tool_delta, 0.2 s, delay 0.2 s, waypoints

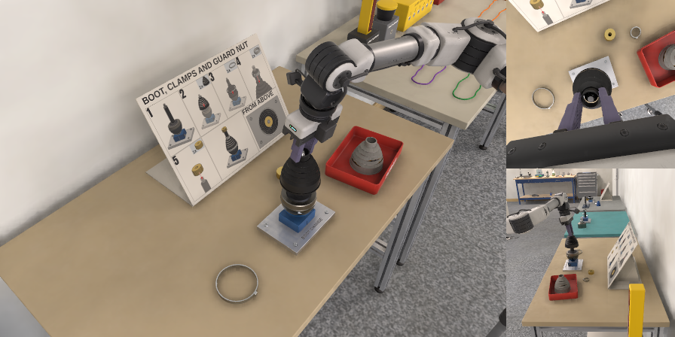R 93 602 673, -13 98 15, 75 0 66, 28. Base. Camera 1674, -1 69 72, 100 2 0

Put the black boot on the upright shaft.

R498500508500500500492 B500500500
